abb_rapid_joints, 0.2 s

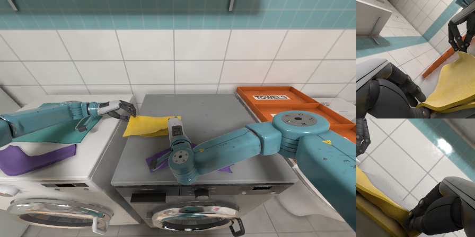R joints 97 13 -107 115 -2 -96 105, 568 21 31, 67 7 -74, 74 7 67, 0, tips 13 46 124, 21 44 124, 2 50 127. L joints 102 46 -112 57 12 60 71, 653 222 33, 22 -63 -74, -24 70 -67, 12, tips 15 -32 125, 21 -57 126, 4 -61 125. Torso joints 181. Base. Head 0 40. Camera 210 0 392, 76 0 -65, 0 -100 0
T_ROB_R: MoveAbsJ [96.6,13.1,-107.0,115.0,-2.2,-96.1,105.0], vmax, fine, tool0;
T_ROB_R: g_MoveTo 0.0;
T_ROB_R: Set_thumb [12.6,46.2,124.1];
T_ROB_R: Set_index [21.0,44.2,123.5];
T_ROB_R: Set_middle [2.4,50.5,126.9];
T_ROB_L: MoveAbsJ [101.5,45.9,-112.4,57.3,11.6,59.6,71.4], vmax, fine, tool0;
T_ROB_L: g_MoveTo 11.8;
T_ROB_L: Set_thumb [15.4,-32.3,124.6];
T_ROB_L: Set_index [21.0,-57.5,126.0];
T_ROB_L: Set_middle [4.0,-60.8,125.3];
Set_torso [180.8];
Set_base [0.0,0.0,0.0];
Set_head [0.0,40.2];

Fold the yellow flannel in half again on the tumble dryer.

T_ROB_R: g_MoveTo 0.1;
T_ROB_R: Set_thumb [19.0,79.3,106.8];
T_ROB_R: Set_index [17.9,25.3,113.3];
T_ROB_R: Set_middle [5.6,34.8,118.2];
T_ROB_L: MoveAbsJ [101.5,45.9,-112.4,57.2,11.6,59.6,71.5], vmax, fine, tool0;
T_ROB_L: g_MoveTo 2.3;
T_ROB_L: Set_thumb [15.4,-37.3,124.6];
T_ROB_L: Set_index [21.0,-50.5,125.0];
T_ROB_L: Set_middle [4.0,-55.8,125.3];
Set_base [0.0,-0.1,0.0];
Set_head [0.1,40.1];
